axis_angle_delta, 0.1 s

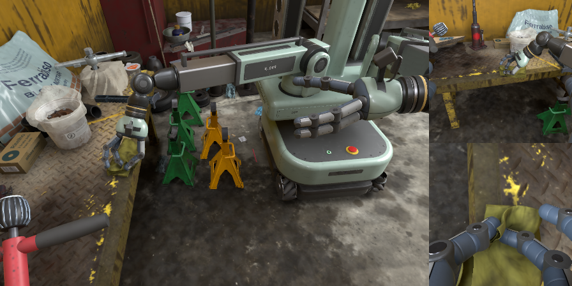R 380 -797 469, 56 -32 -76, -3 -93 37, 16, tips 0 -9 145, 12 45 147, -12 4 144. L 540 -370 759, -27 -95 -18, -96 28 0, 126, tips 0 75 145, 12 -74 147, -12 -74 147. Camera 916 -546 1024, -73 3 -68, 8 100 -4

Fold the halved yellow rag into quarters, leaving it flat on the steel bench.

right position: 0.2 -0.1 0.0; rotation: 0.00 -0.11 -0.99 10.1; gripper: 1.4; thumb: 0.0 0.1 0.0; index: 0.0 0.0 0.0; middle: 0.0 -0.1 0.0
left position: 0.0 0.0 0.0
